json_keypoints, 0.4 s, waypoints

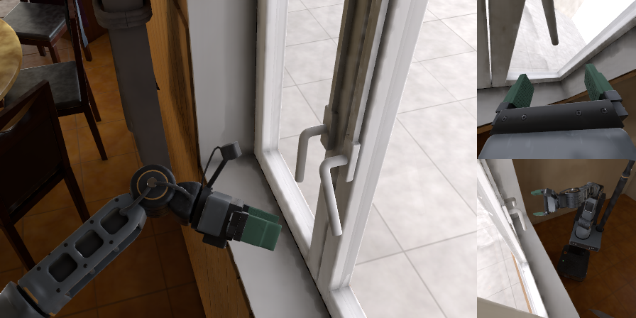R 421 -278 1540, 23 -95 -21, -65 -31 69, 90. Camera -16 -461 2163, 62 34 -70, 47 -88 -1
{"arm": {"points": [392.9, -163.7, 1564.5, 456.4, -260.9, 1501.9, 384.8, -294.7, 1577.7]}}

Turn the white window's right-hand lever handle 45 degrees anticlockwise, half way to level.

{"done": true}
